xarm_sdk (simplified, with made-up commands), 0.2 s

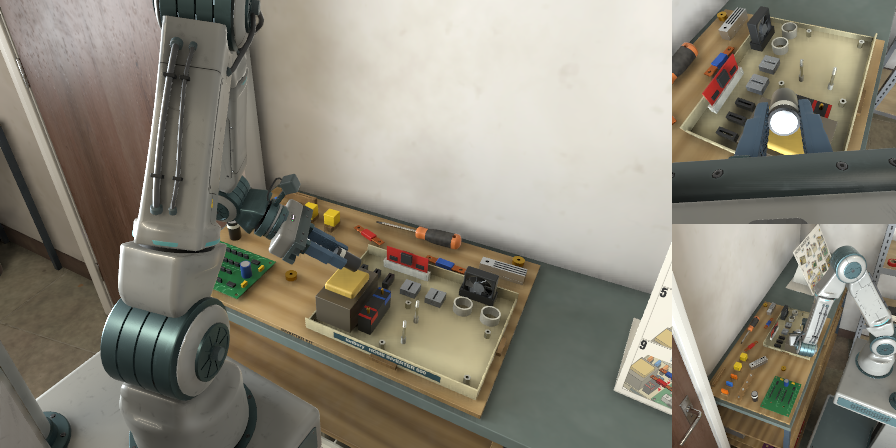R 420 8 140, 41 -74 -54, -87 -49 0, 26. Base. Camera -158 -390 702, 67 47 -57, 56 -83 -2
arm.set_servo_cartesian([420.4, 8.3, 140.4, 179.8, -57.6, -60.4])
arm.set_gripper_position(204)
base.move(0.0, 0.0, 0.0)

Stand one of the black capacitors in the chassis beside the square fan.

arm.set_servo_cartesian([421.5, 6.1, 142.8, 179.8, -48.3, -60.5])
arm.set_gripper_position(1)
